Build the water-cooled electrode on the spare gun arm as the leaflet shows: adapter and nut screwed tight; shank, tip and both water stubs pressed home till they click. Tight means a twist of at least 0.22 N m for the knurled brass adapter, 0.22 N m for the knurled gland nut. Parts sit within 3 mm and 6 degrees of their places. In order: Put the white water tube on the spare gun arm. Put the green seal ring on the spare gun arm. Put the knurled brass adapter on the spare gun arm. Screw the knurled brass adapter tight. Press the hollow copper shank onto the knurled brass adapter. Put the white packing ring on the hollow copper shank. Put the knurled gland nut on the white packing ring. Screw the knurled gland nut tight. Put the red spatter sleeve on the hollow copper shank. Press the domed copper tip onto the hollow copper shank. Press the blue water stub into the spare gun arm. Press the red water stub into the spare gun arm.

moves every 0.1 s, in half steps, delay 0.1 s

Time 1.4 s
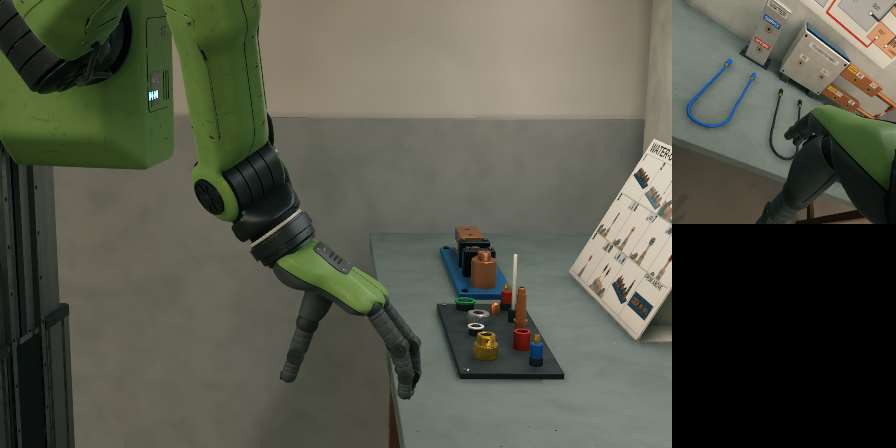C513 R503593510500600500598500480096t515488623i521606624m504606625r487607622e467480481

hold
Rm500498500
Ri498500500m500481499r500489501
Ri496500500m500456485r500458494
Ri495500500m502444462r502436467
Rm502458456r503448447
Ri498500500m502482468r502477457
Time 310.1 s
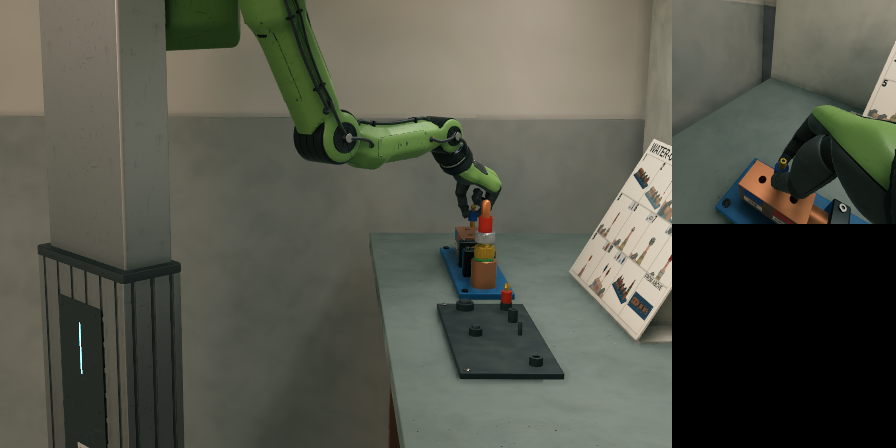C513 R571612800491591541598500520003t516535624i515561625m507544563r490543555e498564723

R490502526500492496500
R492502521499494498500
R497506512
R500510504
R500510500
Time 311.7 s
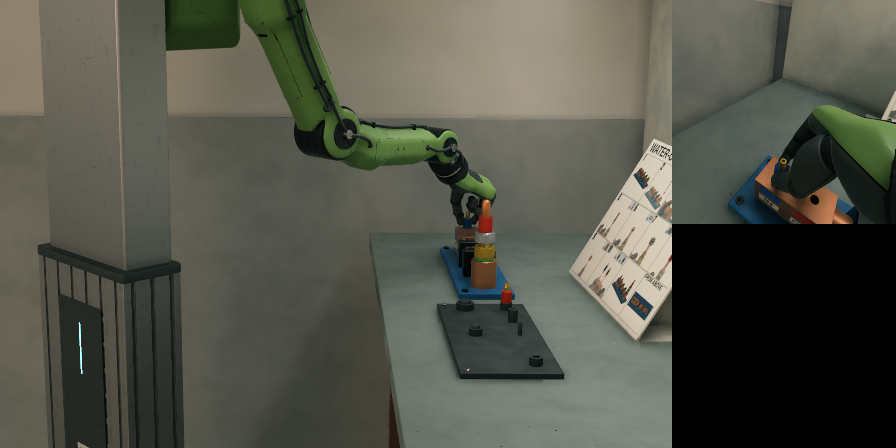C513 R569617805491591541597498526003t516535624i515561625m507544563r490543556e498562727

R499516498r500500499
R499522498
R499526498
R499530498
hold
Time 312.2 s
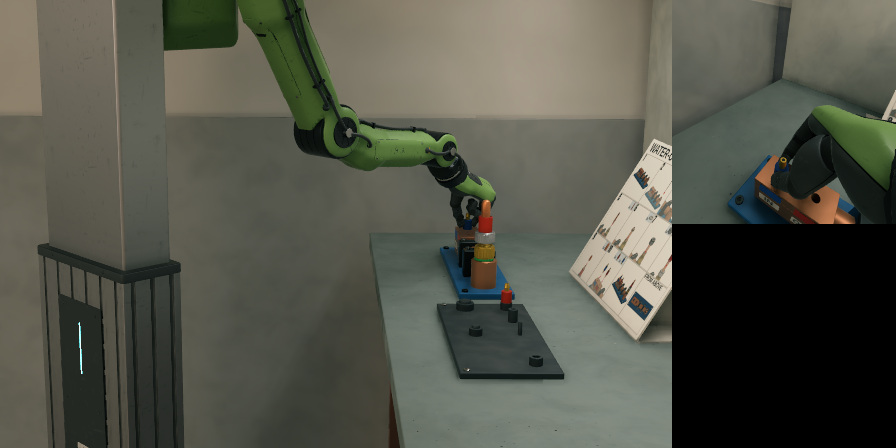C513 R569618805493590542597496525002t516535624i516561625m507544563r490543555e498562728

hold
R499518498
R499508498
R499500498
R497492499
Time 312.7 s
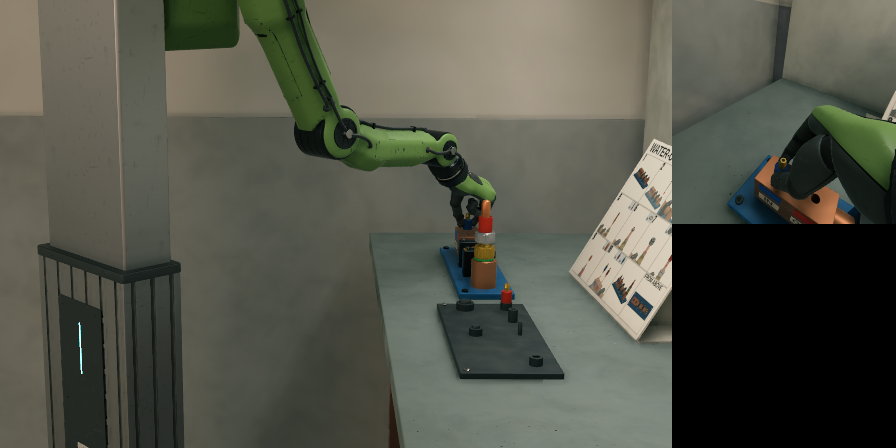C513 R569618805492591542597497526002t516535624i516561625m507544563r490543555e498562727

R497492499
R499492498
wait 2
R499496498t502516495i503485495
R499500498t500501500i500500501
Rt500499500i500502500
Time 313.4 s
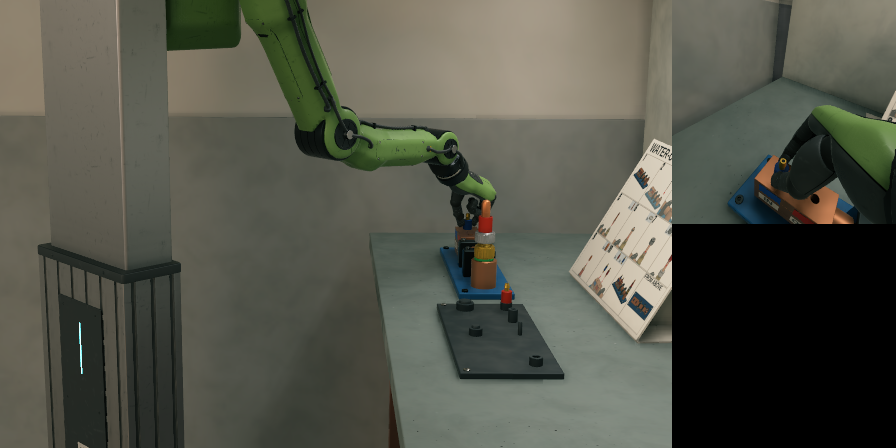C513 R569618805491591541597498526003t516534624i516561625m507544563r490543555e498562727

Rt499498500i499502500
R499502503t500497499i500503499
Rt500490500i500507500m500500502r500499503
Rt500490500i500508500m500497504r500498506
Rt499493500i499504500m500498507r500498508
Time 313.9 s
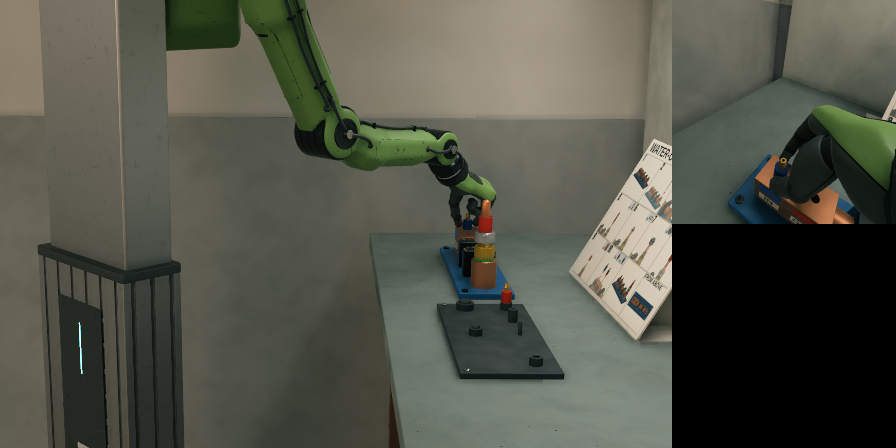C513 R569618805491591541597498526013t516528624i515568625m507544564r490542557e498562727

Rm500499507r500498506
R503492488501504502500m500501506r500499504
R509478467500510504500m500500502r500500503
R511454456500512504500m500500502
R506426460499510503500m499501502
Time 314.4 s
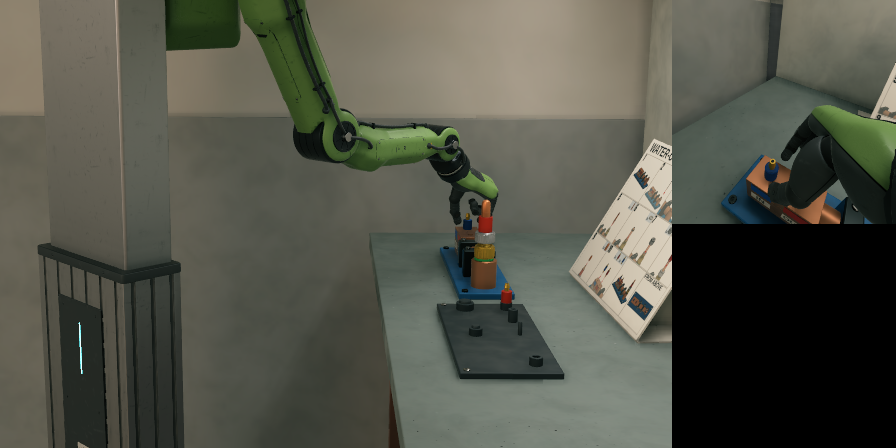C513 R570614801492591541598500521018t515523624i515571625m507543572r490540565e497563725

R502408466500508500500
R500402467500508500500
R501414453498510501500
R502434431498516501500
R502458411500520500500
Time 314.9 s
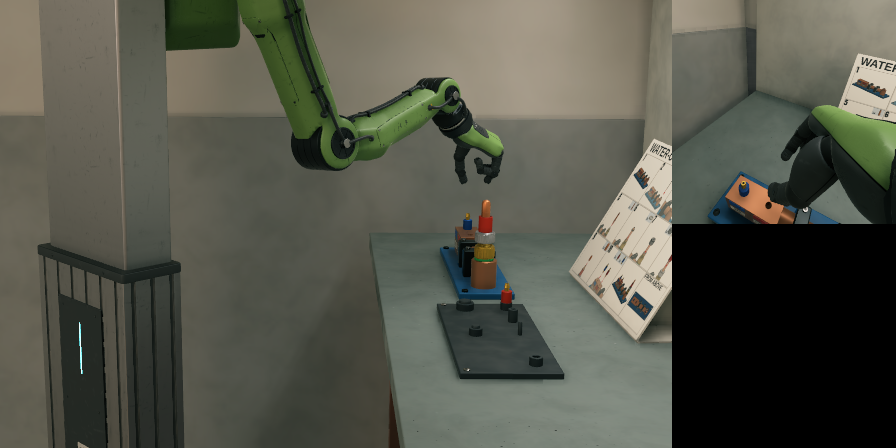C513 R571591789495591542599500512019t515523624i515571625m506543574r490540566e497565716

R501480401500524500500
R500496397500526500500
R502500396500526500500
R502500398500526500500
R502500396498528501500
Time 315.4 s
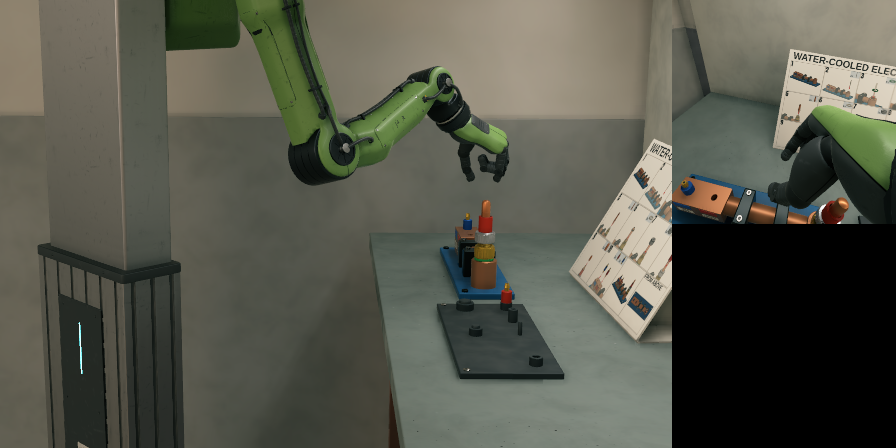C513 R571587765504590542600500491019t515523624i515571625m506543574r490540566e496567693

R503500395498530501500
R503500395500530500500
R502500396500532500500
R502500396500534500500
R503500400498536501500
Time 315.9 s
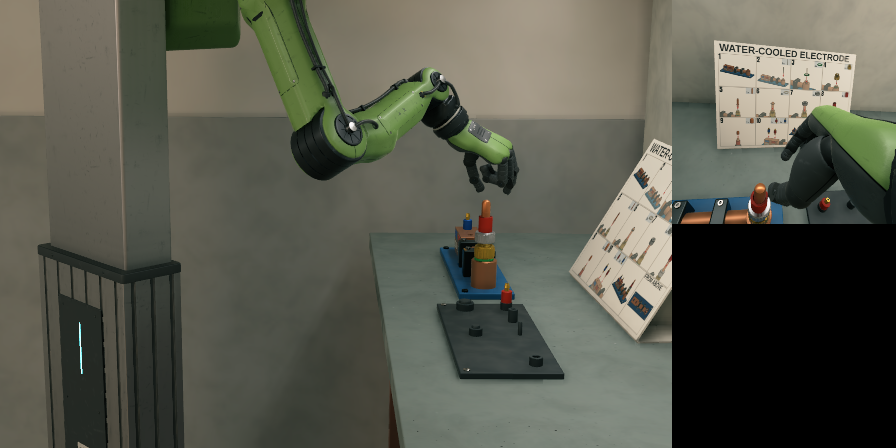C513 R571587734517590539592500461019t515523624i515571625m506543574r490540566e498558666

R502500407498536501500
R502512411500532500500
R503530413500526500500
R502546427500510500500
R504554450500484500500
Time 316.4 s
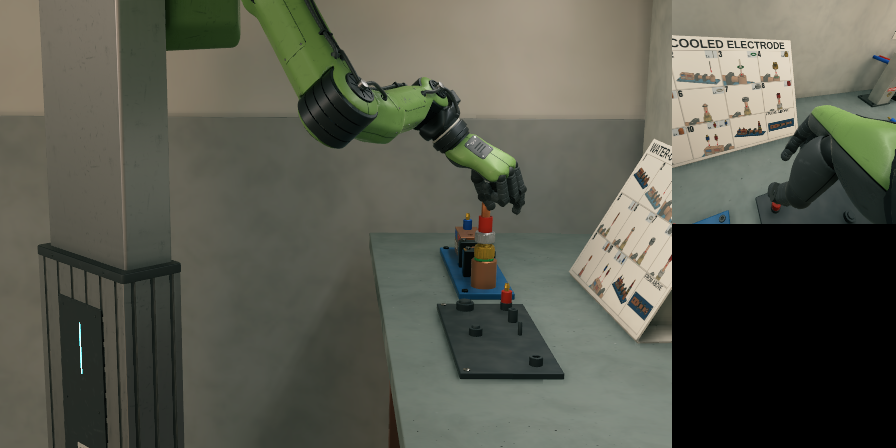C513 R572592709527590533578500437019t515523624i515571625m506543574r490540566e502543646

R504554470498468501500
R503550481498464501500
R501554487500464500500
R502566486500468500500
R502566486500476500500
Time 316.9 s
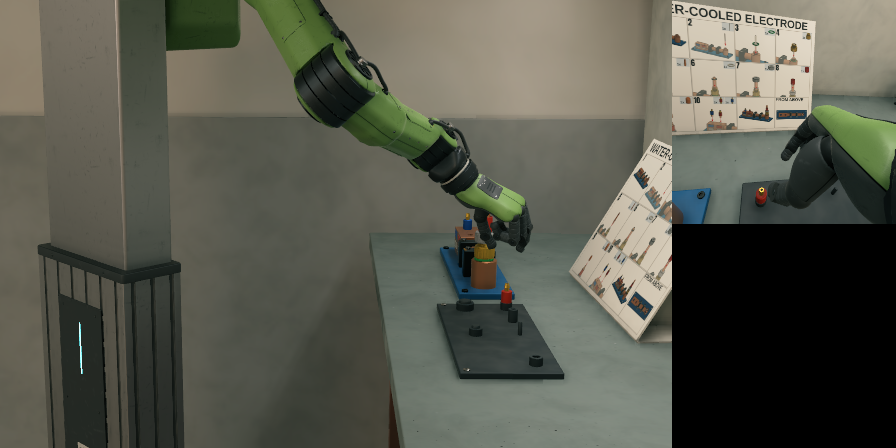C513 R572607702516591539592500462019t515523624i515571625m506543574r490540566e500535638

R501554488500484500500
R501536493500492500500
R499516498
hold
R501500502500500500500
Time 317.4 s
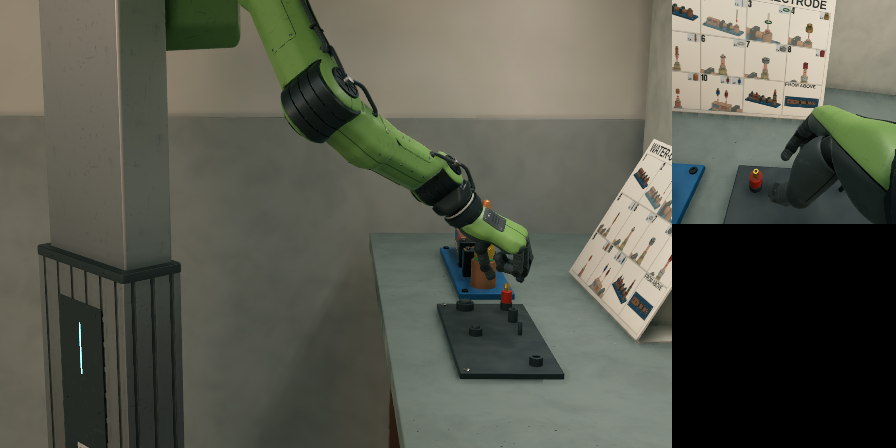C513 R572617700512591540596500471019t515523624i515571625m506543574r490540566e496540640

R500500500
hold
R503502512
R508508532500504500500
R509518540
R508534533500500500500
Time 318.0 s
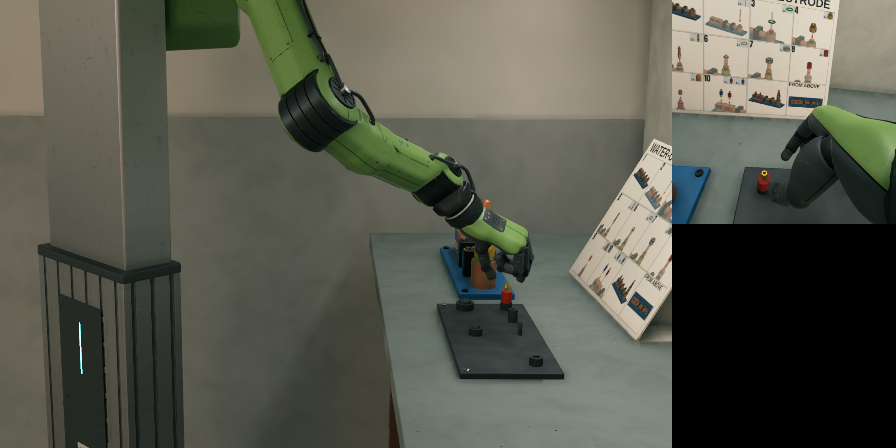C513 R573619704513591540595500470019t515523624i515571625m506543574r490540566e495544643

R505542522500496500500t500504500i500495500
R502536510500496500500
R501522502i500495500
R499510498500498500500t500503501i500494500
Rt500503501i501494500
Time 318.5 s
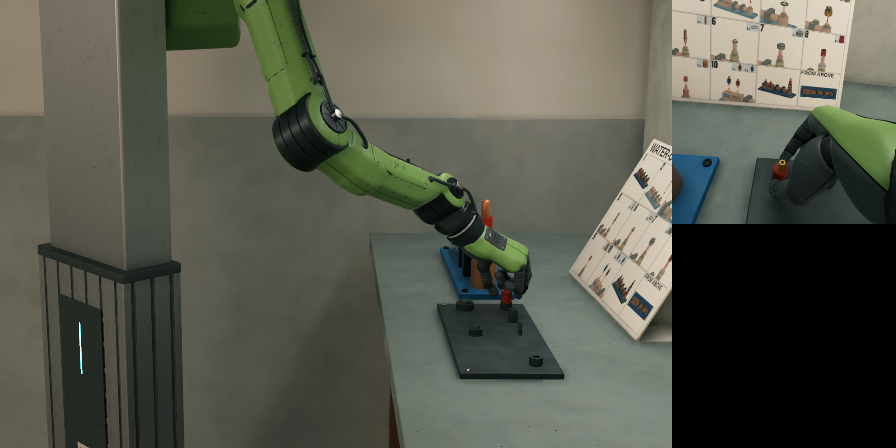C513 R574627708512591540596500472013t515527624i515566626m506543574r490540566e492553652

Rt500504500i501494500
Rt500505500i501494500
Rt500506500i500496500
Rt500501500i500498500
Rt500506498i501491497m500500499r500500499
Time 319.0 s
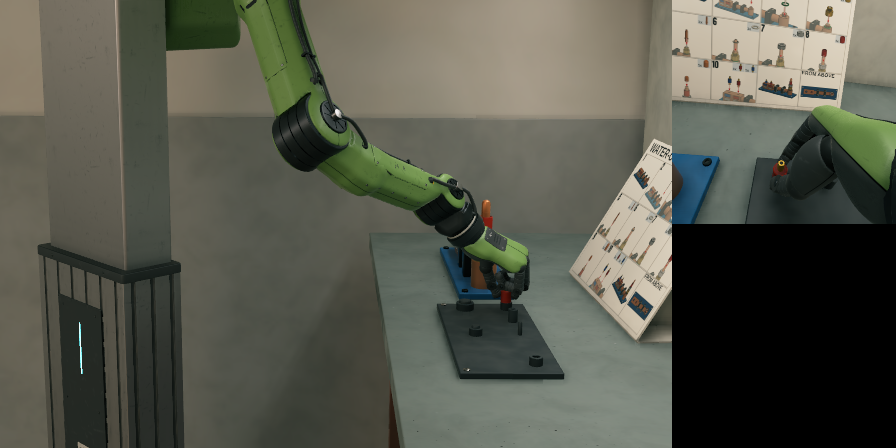C513 R574627708512591541596500473006t515531625i516561626m506544574r490540566e492553652

R501498502t501512495i502485494m501500497r500500497
R501492502500502500500t501517494i503481493
R500486500t502517494i503483493m500500497r500500497
R498480501500502500500t502518495m500500497r500500497
R498472501500504500500m500500497
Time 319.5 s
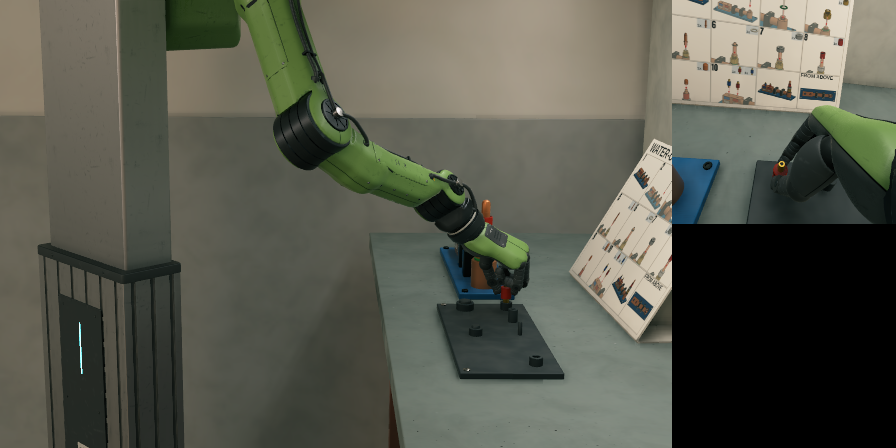C513 R574625708512591540596500472004t515532624i516558625m506544571r490540563e492552652

R499456503500506500500t502518494m500500497r500500497
R498438505500510500500
R497420512500518500500i503483494m500500497r500501497
R497410517500526500500
R496408520500532500500
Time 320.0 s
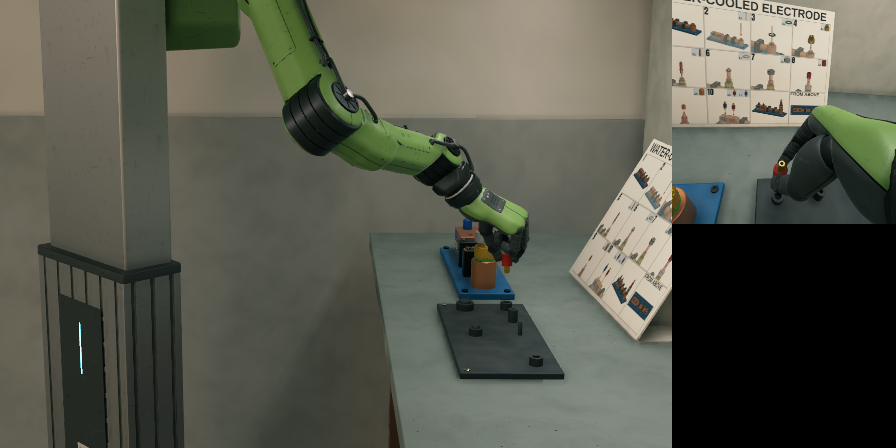C513 R574609709517591539592500461004t515532624i516559626m507544567r490541558e496546646

R495412522500534500500i503482493m500500497r500501498
R494414531500530500500
R496420546500520500500
R496440565500498500500
R496464583500478500500
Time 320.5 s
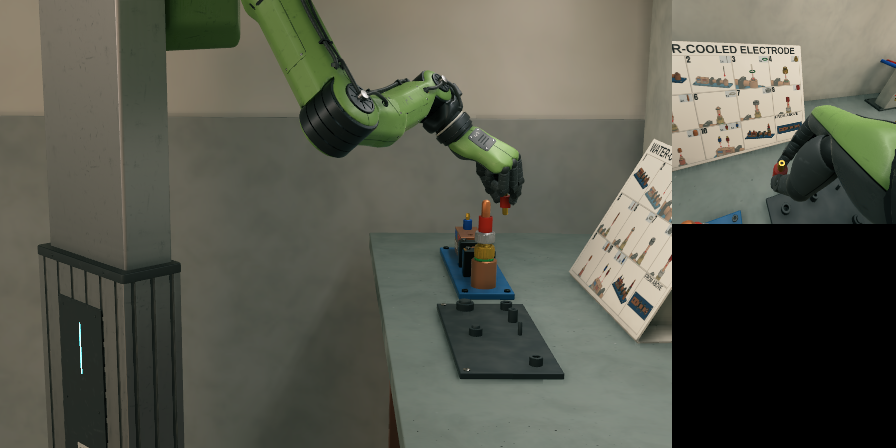C513 R573588716526590534580500440004t515532624i516559626m507544563r490542556e502547651

R494484590500468500500
R494496595500464500500
R496500598500464500500
R496500603500464500500
R494500604500466500500
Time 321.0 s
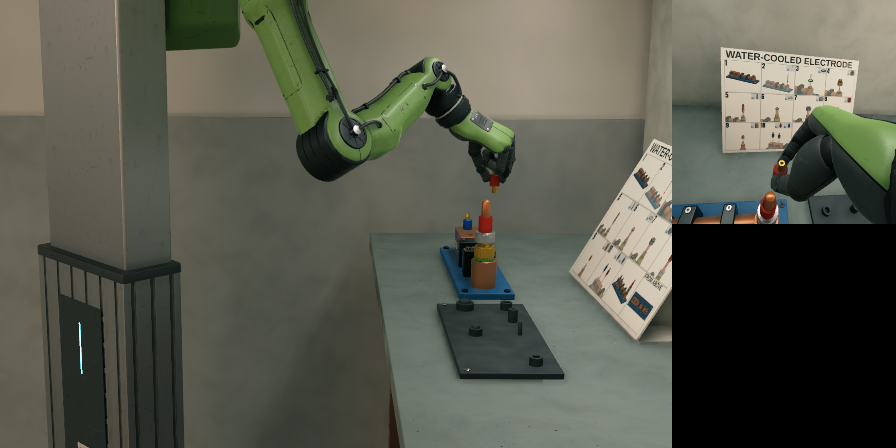C513 R572583743514591540594500467004t515532624i516559626m507544563r490542556e500560671

R491500603500468500500
R491500603502470499500
R493504602502470499500
R494516599500472500500
R494534590500476500500
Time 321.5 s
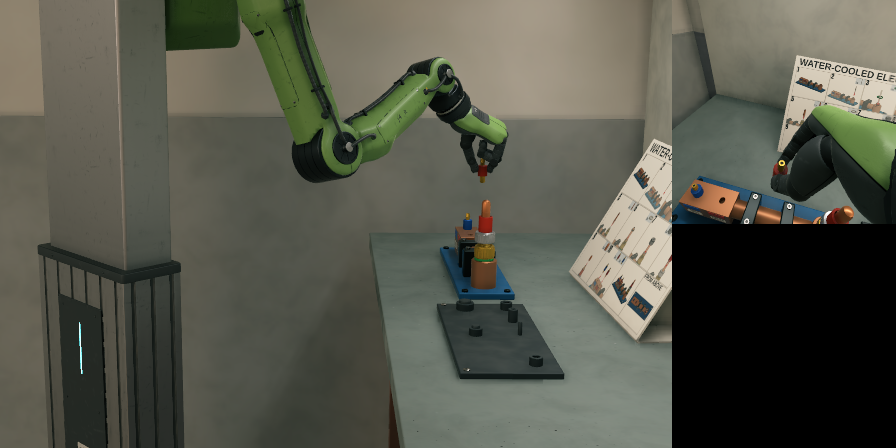C513 R571584768503591542600500493004t515532624i516559626m507544563r490542556e498567697

R494562570502480499500
R495582548502486499500
R498588529500490500500
R499582518500494500500
R499568512502496499500
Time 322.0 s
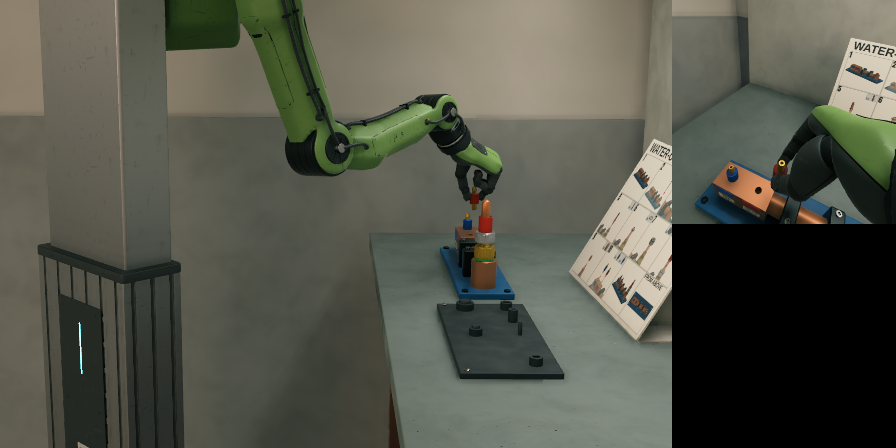C513 R570603786495591541599500511004t515532624i516559626m507544563r490542556e495567711

R499548507
R499524503
R500508500500500500500
hold
hold
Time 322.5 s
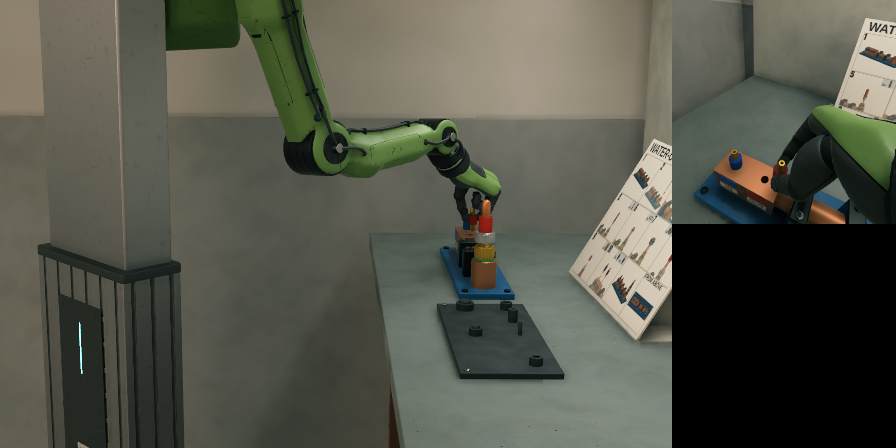C513 R570611787495591542599500513004t515532624i516559626m507544563r490542556e494567713

R500502511499500503500
R501506522500500504500
R501506526500500504500
R499504518501498502500
R500506509500498500500
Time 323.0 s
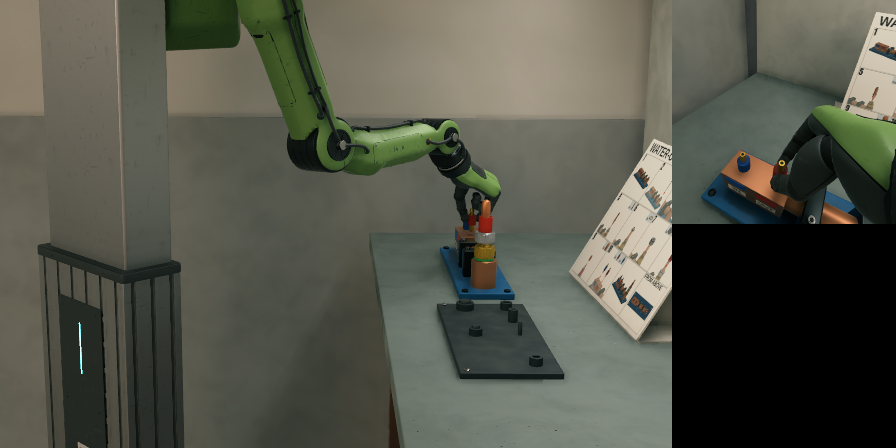C513 R570612792492590542599503513004t515532624i516559626m507544563r490542556e495566716

R501510502
R500510500
R498510501
R498510501
R500510500
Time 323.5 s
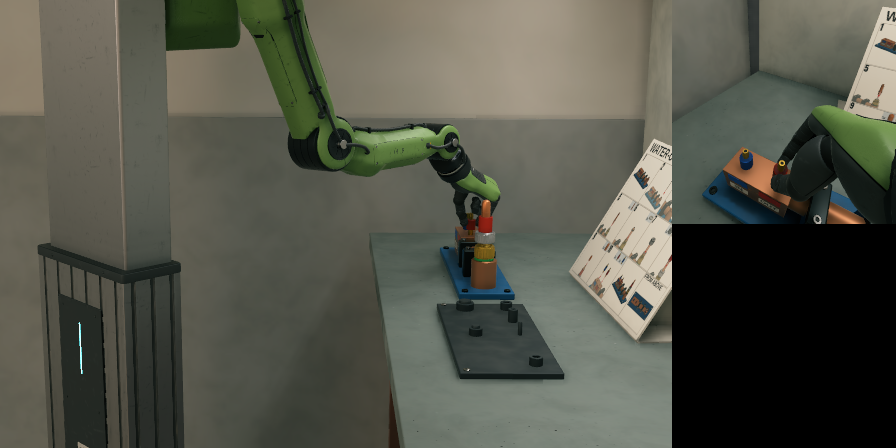C513 R570615792492590542599503514004t515532624i516559626m507544563r490542556e495566717

hold
hold
hold
R500502500t504524491i505474489m500501500r500501500
R500508500t504529488i506470485
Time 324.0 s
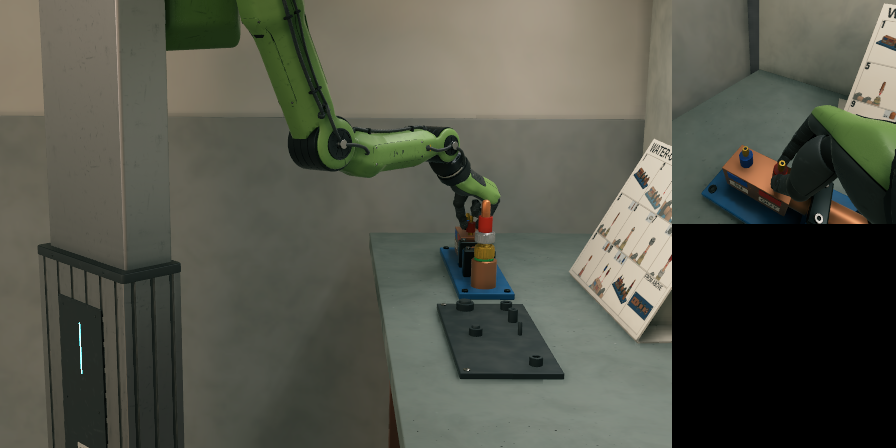C513 R570616792492590542599503514004t515532624i516559626m507544563r490542556e495566717

R500512500t504530487i506469485
R500514500
R499516498m500500499
R499522498
R499526498
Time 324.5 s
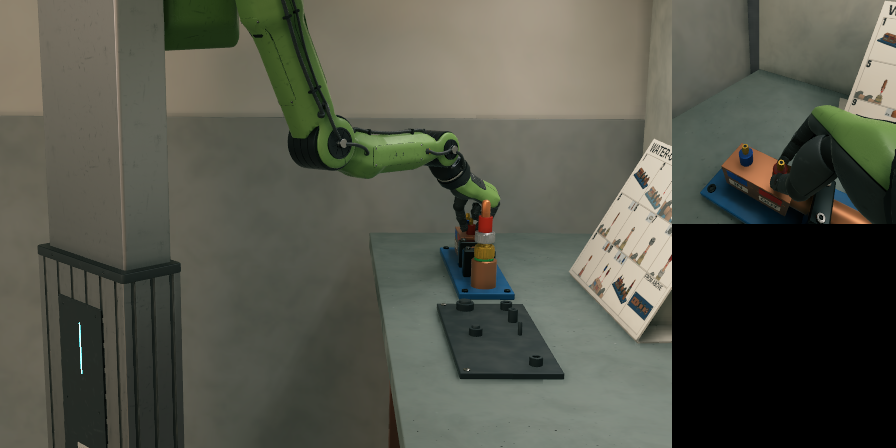C513 R570618792493590543599502514004t516533624i516558626m507545563r490543556e496565718

R499528498
R499528498
hold
R499518498
R499506498
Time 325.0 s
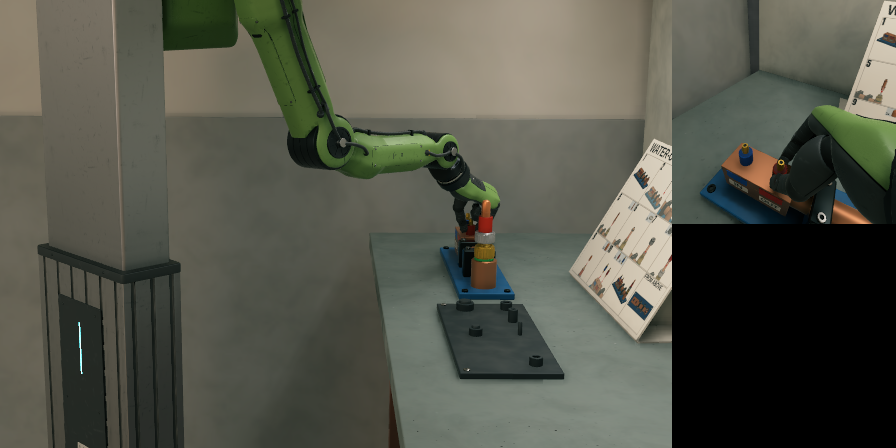C513 R570618792493590543599501514004t516532624i516558625m507545562r490543556e496565718

R499498498
R499492498
R497492499
R499492498
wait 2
R499496498t501516495i502484494
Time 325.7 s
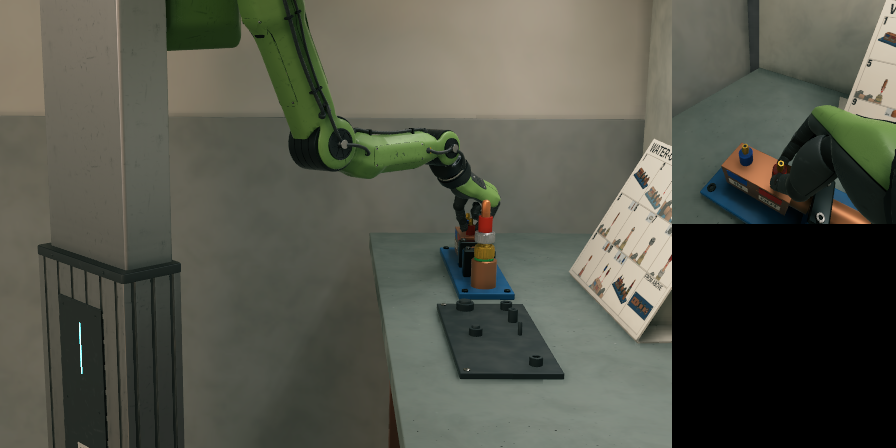C513 R570618792492590542599503514004t516532624i516558626m507545562r490543556e495566717

R499498498t500501500i500500501
R499500498t500499500i500502500
Rt500498500i500502500
R500500500t500497500i500503499
Rt500493499i500508499m500500502r500499502
Rt499491500i499510499m500499507r500498506
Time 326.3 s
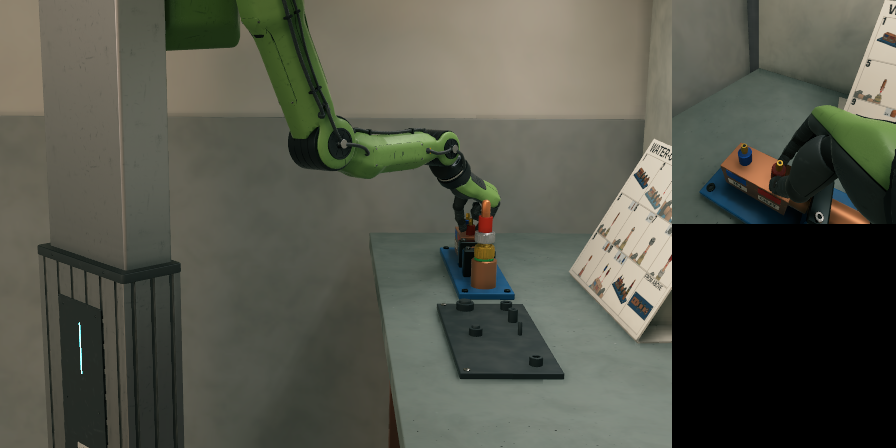C513 R570618792492590542599502514008t516530624i516561626m507545562r490543556e496566717

Rt499495500m500499505r500497507
R499500503m500500506r500498506
R499500503i500501500m499500506r500499504
Rr500500503
R498498501m500500502
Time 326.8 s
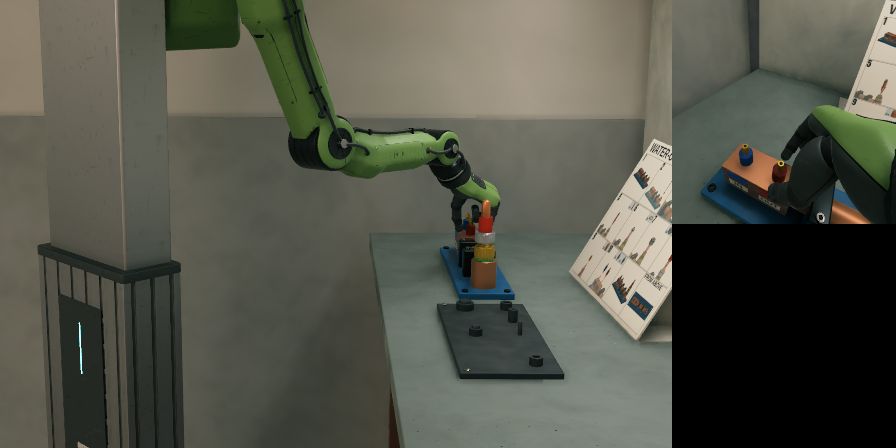C513 R570617792492590542599503514020t515522624i515571625m507544569r490540563e496566718

Rm500500502
hold
R500494489499500498500
R501482469500502496500
R490464458500502496500
